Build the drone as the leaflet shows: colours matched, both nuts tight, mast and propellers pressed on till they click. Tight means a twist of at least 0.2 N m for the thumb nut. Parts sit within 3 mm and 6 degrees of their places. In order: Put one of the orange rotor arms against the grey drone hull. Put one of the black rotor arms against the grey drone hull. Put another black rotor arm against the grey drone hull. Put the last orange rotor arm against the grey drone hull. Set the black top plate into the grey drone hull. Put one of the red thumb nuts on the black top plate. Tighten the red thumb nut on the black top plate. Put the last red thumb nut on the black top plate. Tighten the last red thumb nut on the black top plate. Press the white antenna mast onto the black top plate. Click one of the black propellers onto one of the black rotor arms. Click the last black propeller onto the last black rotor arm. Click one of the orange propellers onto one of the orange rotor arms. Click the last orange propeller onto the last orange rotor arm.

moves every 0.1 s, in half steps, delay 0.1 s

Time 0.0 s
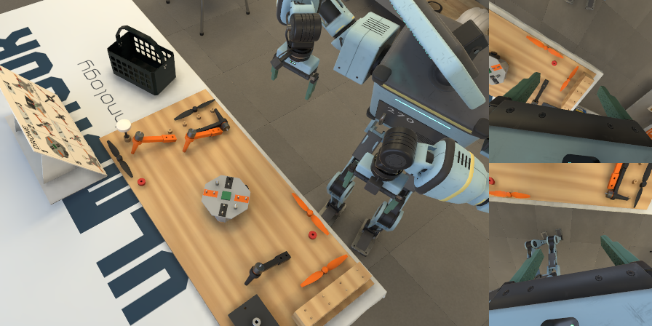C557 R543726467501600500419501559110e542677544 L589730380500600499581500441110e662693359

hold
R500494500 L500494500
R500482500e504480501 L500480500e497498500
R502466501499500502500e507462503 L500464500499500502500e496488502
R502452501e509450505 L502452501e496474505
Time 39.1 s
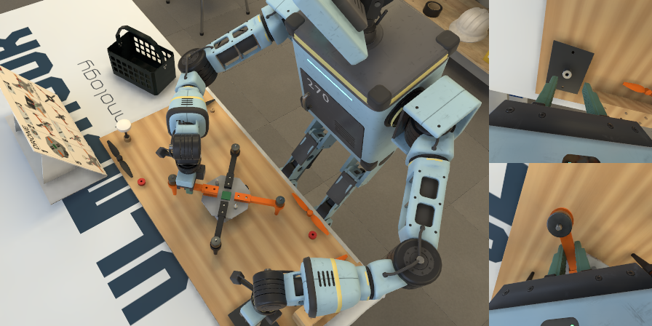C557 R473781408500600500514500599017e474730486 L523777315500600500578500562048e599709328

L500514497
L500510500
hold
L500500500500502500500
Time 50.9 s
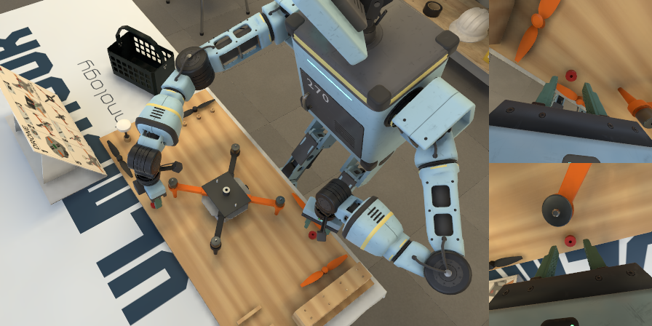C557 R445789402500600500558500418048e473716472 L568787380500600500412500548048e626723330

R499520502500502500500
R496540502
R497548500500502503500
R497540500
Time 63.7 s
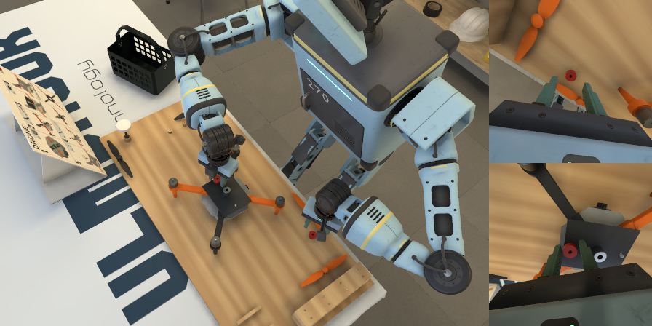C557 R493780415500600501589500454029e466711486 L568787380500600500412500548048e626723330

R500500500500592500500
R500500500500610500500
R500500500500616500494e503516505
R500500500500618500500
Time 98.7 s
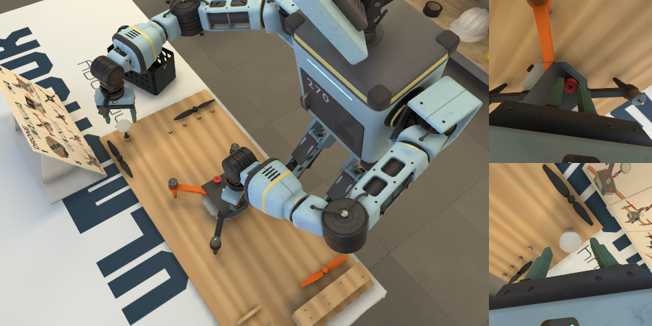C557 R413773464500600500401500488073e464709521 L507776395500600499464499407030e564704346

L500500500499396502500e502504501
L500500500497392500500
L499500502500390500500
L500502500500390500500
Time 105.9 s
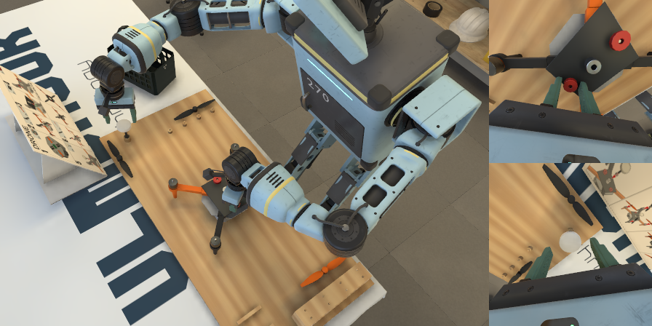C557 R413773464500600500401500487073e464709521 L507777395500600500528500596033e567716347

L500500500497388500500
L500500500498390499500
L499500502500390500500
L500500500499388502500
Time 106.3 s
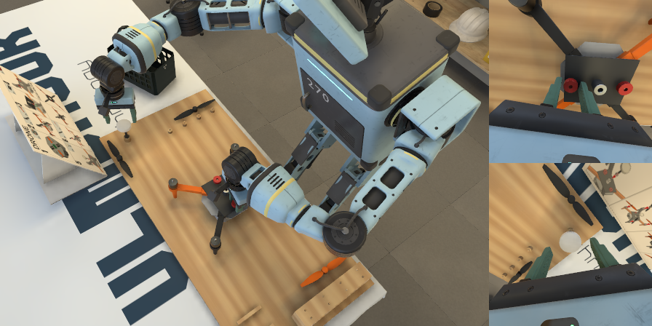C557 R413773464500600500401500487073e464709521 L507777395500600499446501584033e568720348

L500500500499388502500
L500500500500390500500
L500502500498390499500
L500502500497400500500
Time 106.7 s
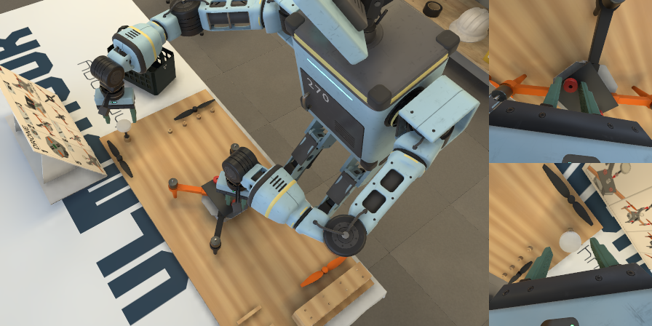C557 R413773464500600500401500487073e464709521 L507776395500600500401500515033e570725349

L500500500499422502487
L500500500500486500500
L500500500501554498500
L500500500501592498500
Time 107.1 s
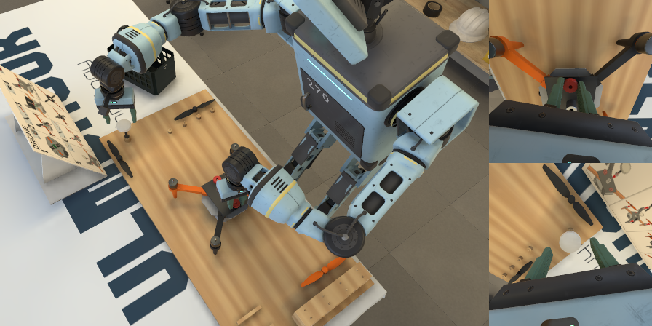C557 R413773464500600500401500487073e464709521 L507777395500600499406500466026e570729351

L500500500500606500500
L500500500500610500494
L500500500501612498500e493468489
L500500500501612498500
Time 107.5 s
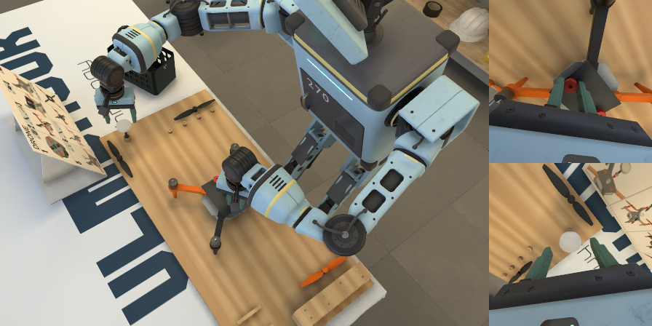C557 R413773464500600500401500488073e464709521 L507777395500600499409500541025e569724349

L500500500501610498500
L500500500500612500500
L500500500500612500500
L500500500501612498500
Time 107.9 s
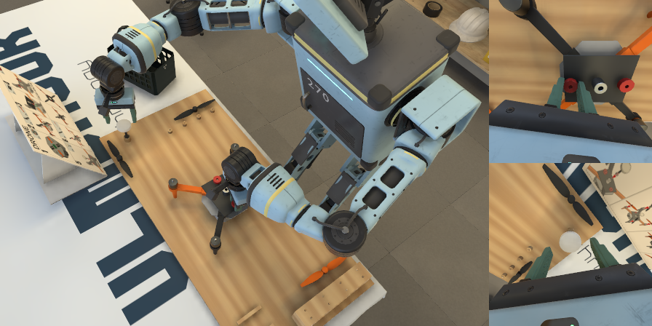C557 R413773464500600500401500487073e464709521 L507777395500600499471501596025e568718347

L500500500501612498500
L500500500503612500500
L500500500503612500500
L500500500501612498500
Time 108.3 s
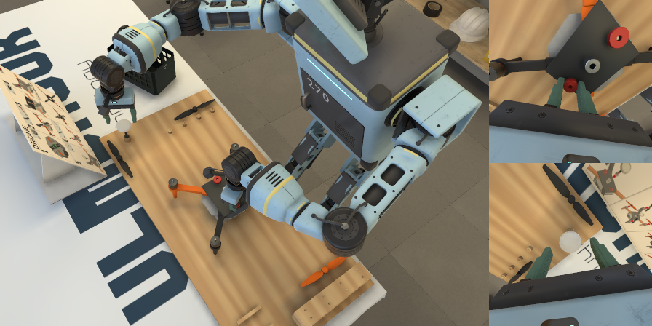C557 R413773464500600500401500487073e464709521 L507777395500600499553501585025e566714347

L500500500500612500500
L500500500501612498500
L500500500501612498500
L500500500503610500500
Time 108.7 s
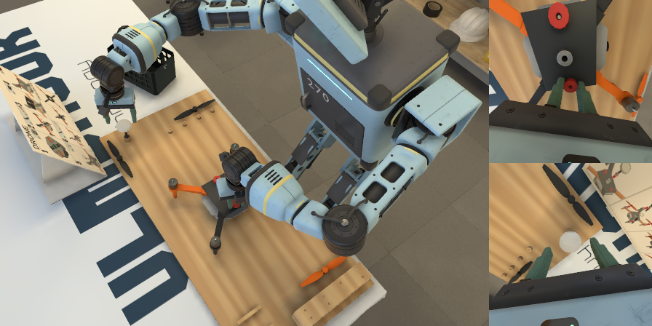C557 R413773464500600500401500487073e464709521 L507777395500600499599500515025e565711346

L500500500501610498500
L500500500500612500500
L500500500500612500500
L500500500501612498500
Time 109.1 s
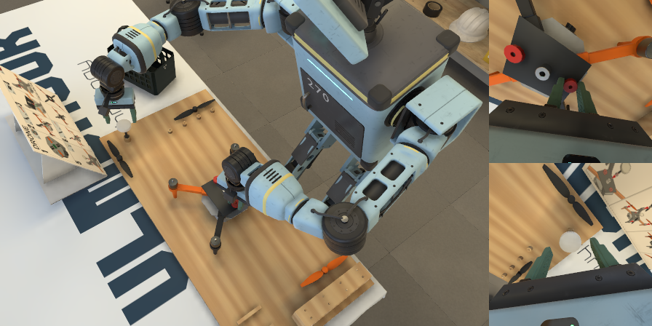C557 R413773464500600500401500487073e464709521 L507777395500600499577499436025e565708346

L500500500501612498500e494480501
L500500500500612500500
L500500500500610500500
L500500500501600498500
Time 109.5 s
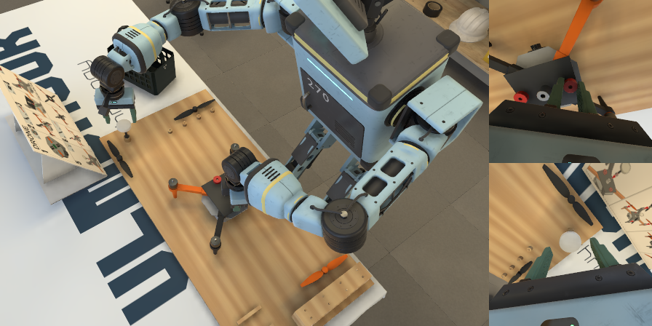C557 R413773464500600500401500488073e464709521 L507777395500600499502499400025e564704346

L500500500501584498500
L500500500500550500500
hold
hold
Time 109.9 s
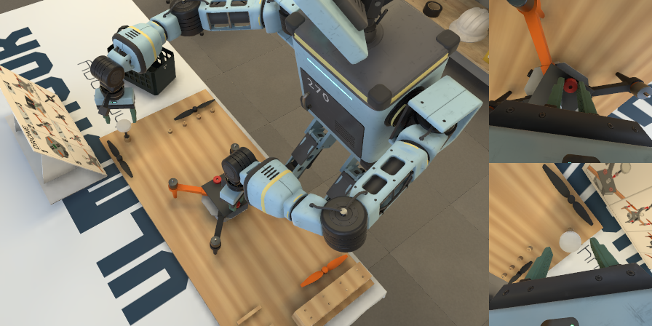C557 R413773464500600500401500488073e464709521 L507777395500600499445499417025e563702346

L500500500500464500510
L500500500500426500508
L500500500500406500500
L500500500500394500500
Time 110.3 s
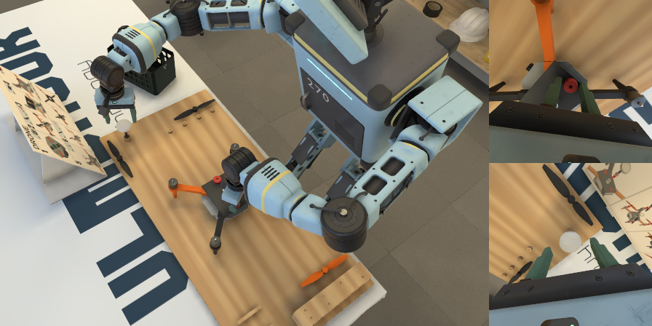C557 R413773464500600500401500487073e464709521 L507777395500600499469499405033e563703346

L500500500499390502500
L500500500499390502500
L500500500500388500500
L500500500500388500500e503506500
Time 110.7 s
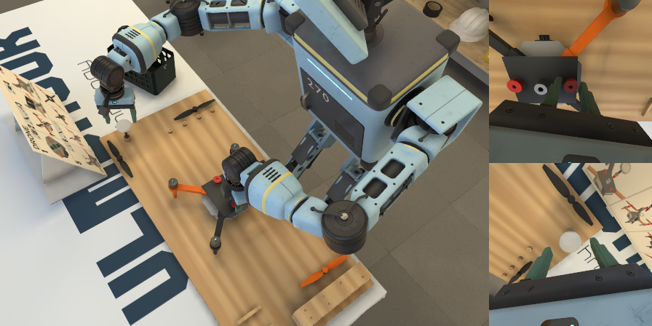C557 R413773464500600500401500487073e464709521 L507777395500600499548499412033e564706346

L500500500497388500500
L500500500497388500500
L500502500500388500500
L501500498500388500500
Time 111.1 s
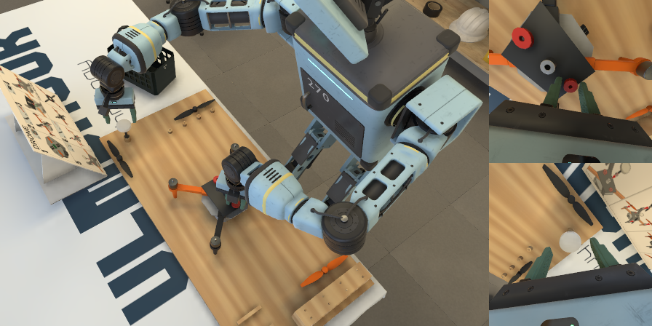C557 R413773464500600500401500487073e464709521 L507777395500600499598499479033e565708346

L500500500499390502500
L500500500499390502500
L500500500500388500500
L500500500500388500500
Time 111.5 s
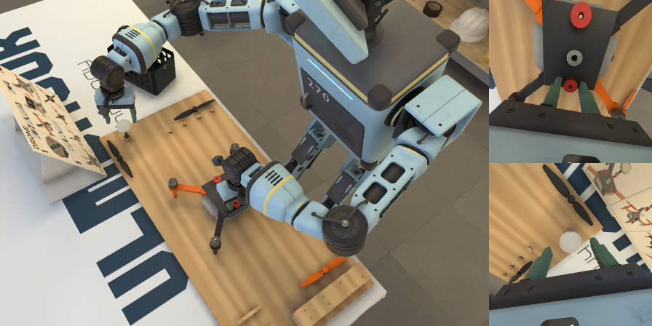C557 R413773464500600500401500487073e464709521 L507777395500600499580500560033e566712346

L500500500497388500500
L502502501497388500500
L499500502499388502500
L500500500500390500500e503514503
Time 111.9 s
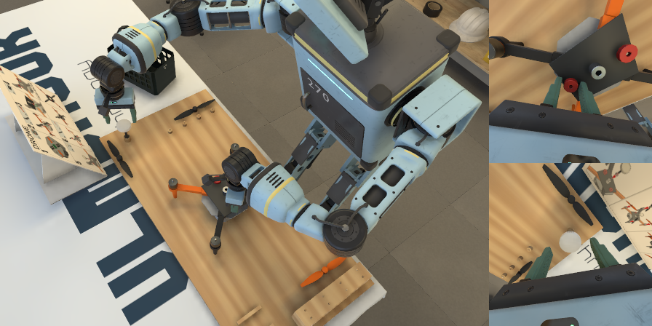C557 R413773464500600500401500487073e464709521 L507777395500600499507501600033e567717347

L500500500500390500500
L500500500499388502500
L500500500497388500500
L500500500500388500500
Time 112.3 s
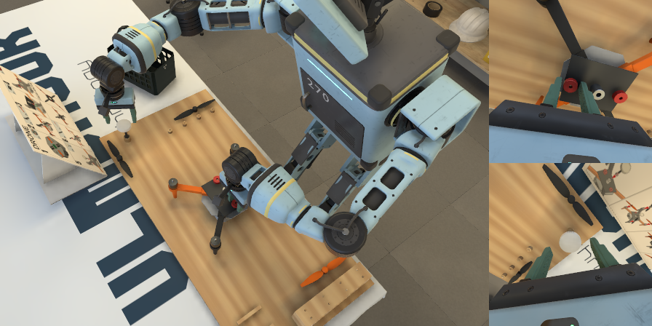C557 R413773464500600500401500488073e464709521 L507777395500600499430500571033e568721348

L500502500500388500500
L500500500498390499500
L500500500497402500500
L500500500499424502483
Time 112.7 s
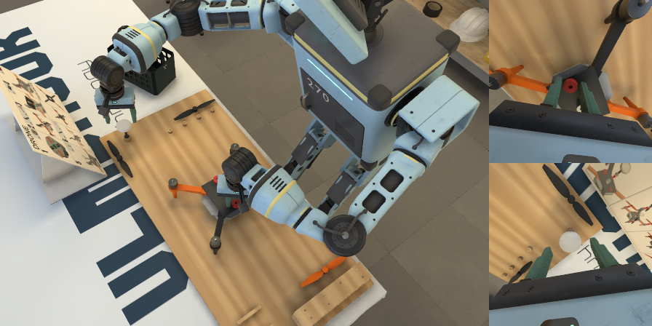C557 R413773464500600500401500487073e464709521 L507777395500600500400500494033e570726350

L500500500500486500500
L500500500500552500500
L500500500500592500500
L500500500501608498500
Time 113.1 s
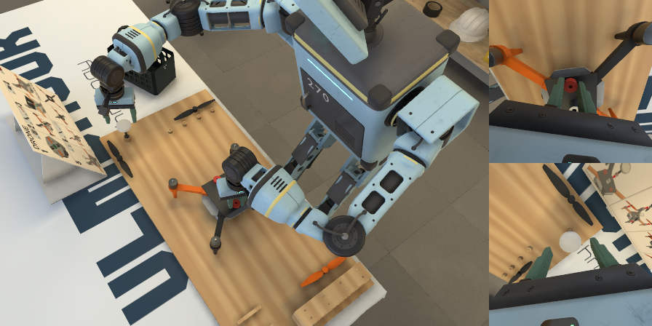C557 R413773464500600500401500488073e464709521 L507777395500600499402500481025e570727351

L500500500501610498500
L500500500501610498500
L500500500501612498500
L500500500500612500500
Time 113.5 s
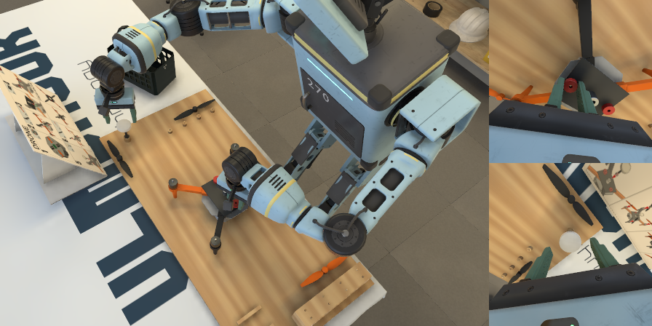C557 R413773464500600500401500487073e464709521 L507777395500600499420501560025e569722349

L500500500500612500500
L500500500501612498500
L500500500501612498500e494474495
L500500500501610498500
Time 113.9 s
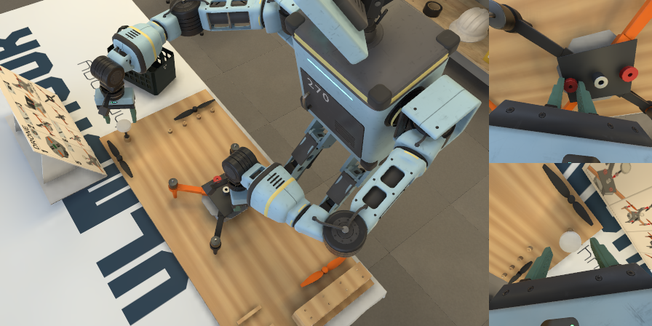C557 R413773464500600500401500487073e464709521 L507777395500600499493501600025e567717347

L500500500503612500500
L500500500503612500500
L500500500503612500500
L500500500501612498500
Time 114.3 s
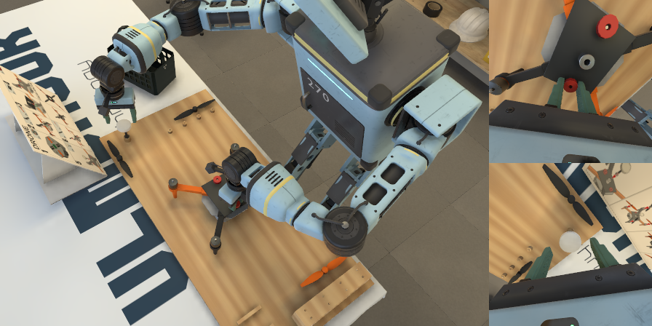C557 R413773464500600500401500487073e464709521 L507777395500600499570501571025e566713347

L500500500501610498500
L500500500501610498500
L500500500501612498500
L500500500501612498500
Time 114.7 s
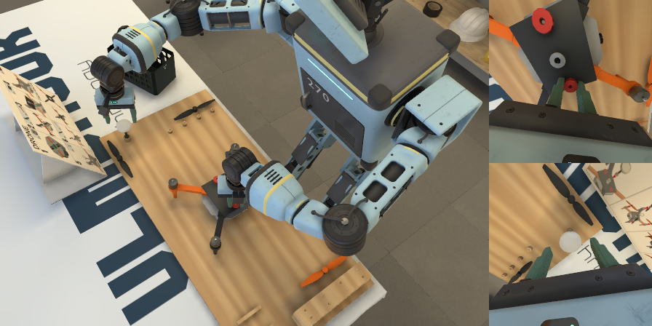C557 R413773464500600500401500487073e464709521 L507777395500600499600500494025e565709346

L500500500501612498500
L500500500501612498500
L500500500501612498500
L500500500500612500500e494482501
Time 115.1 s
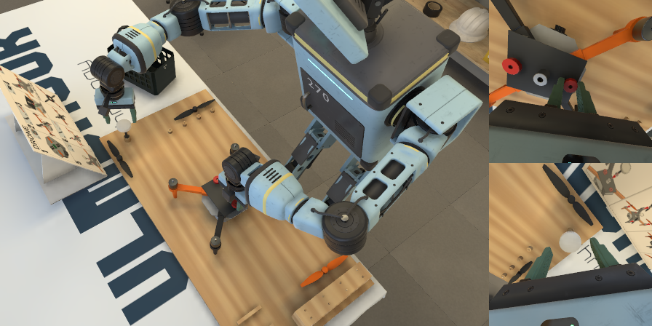C557 R413773464500600500401500487073e464709521 L507777395500600499561500421025e565707346

L500500500500612500500
L500500500501610498500
L500500500501600498500
L500500500500584500500
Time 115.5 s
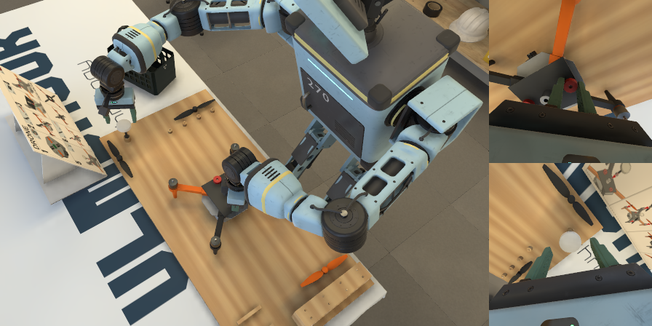C557 R413773464500600500401500487073e464709521 L507777395500600499481499402025e564703346

L500500500500550500500
hold
hold
hold
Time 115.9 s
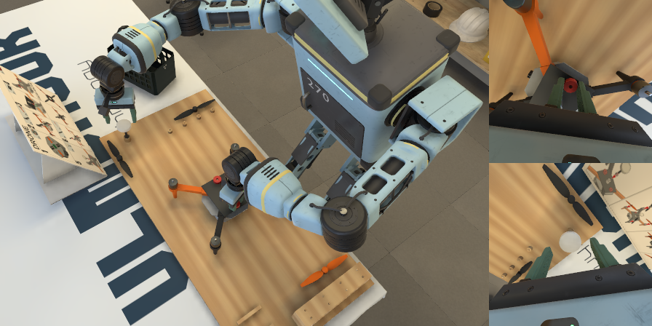C557 R413773464500600500401500487073e464709521 L507777395500600499444499417025e563703346

L500500500500466500510
L500500500500428500509
L500500500500406500500
L500500500500396500500
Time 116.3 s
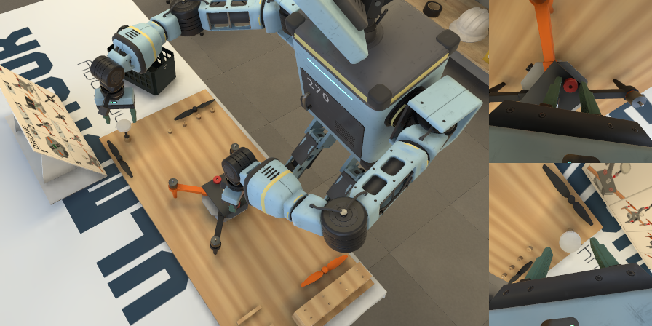C557 R413773464500600500401500487073e464709521 L507777395500600499468499405034e563703346

L500500500499392502500
L500500500499390502500e501506498
L500502500500390500500
L500500500500390500500
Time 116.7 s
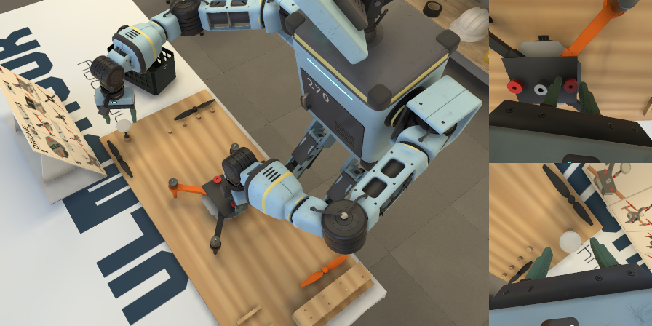C557 R413773464500600500401500487073e464709521 L507777395500600499547499412034e564706346

L501500498500390500500
L501500498500390500500
L500500500497390500500
L499500502497392500500
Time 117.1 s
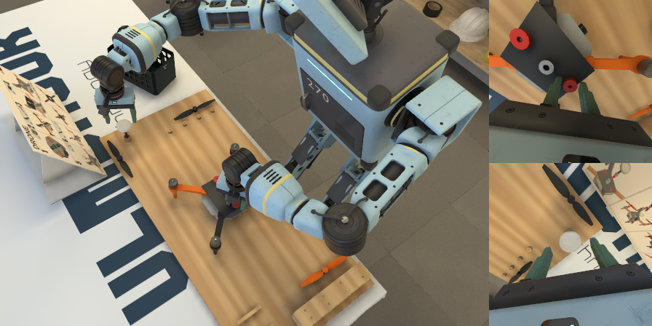C557 R413773464500600500401500488073e464709521 L507777395500600500597500476034e565709346

L499500502500392500500
L500500500500390500500
L501500498499390502500
L500500500499392502500e504510501
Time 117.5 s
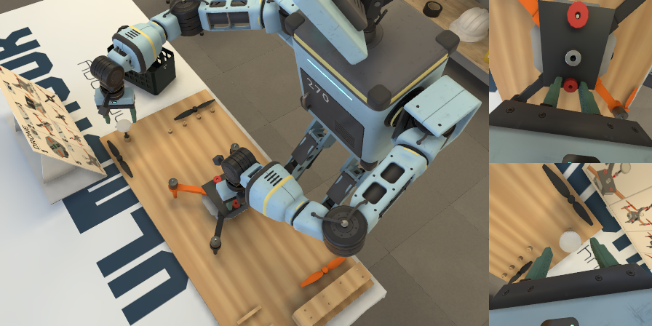C557 R413773464500600500401500488073e464709521 L507777395501600499583500556034e566712346

L500502500500392500500
L499500502500390500500
L502502501498390499500
L500500500497390500500
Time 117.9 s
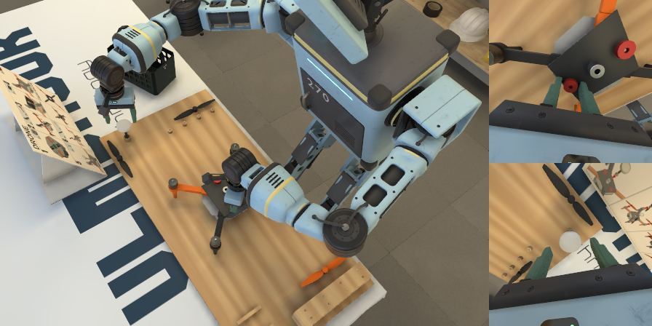C557 R413773464500600500401500487073e464709521 L507777395500600500514500599034e567716347

L500500500499390502500
L500500500499392502500
L500500500500392500500
L500500500498392499500
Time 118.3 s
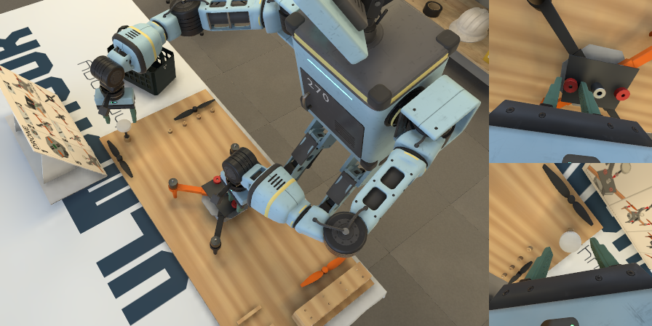C557 R413773464500600500401500487073e464709521 L507777395500600499436500577034e568720348

L500500500498402499500
L500500500499424502483
L500500500500486500500
L500500500500552500500
